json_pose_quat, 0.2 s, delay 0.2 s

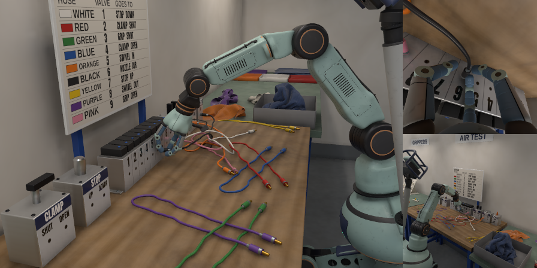R 616 162 49, 43 0 -91, 0 100 1, 24, tips 0 -34 147, 10 6 146, -12 6 145. Base. Camera 179 1203 461, 28 -91 -30, -96 -29 -1
{"arm": {"position": [0.616, 0.162, 0.049], "rotation": [0.218, 0.002, 0.976, 0.002], "gripper": 0.024, "thumb": [0.000, -0.034, 0.147], "index": [0.010, 0.006, 0.146], "middle": [-0.012, 0.006, 0.145]}, "base": [0.000, 0.000, 0.000]}

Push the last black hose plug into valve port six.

{"arm": {"position": [0.606, 0.163, 0.045], "rotation": [0.216, 0.004, 0.976, 0.001], "gripper": 0.019, "thumb": [0.000, -0.033, 0.146], "index": [0.011, 0.006, 0.147], "middle": [-0.005, -0.004, 0.146]}}
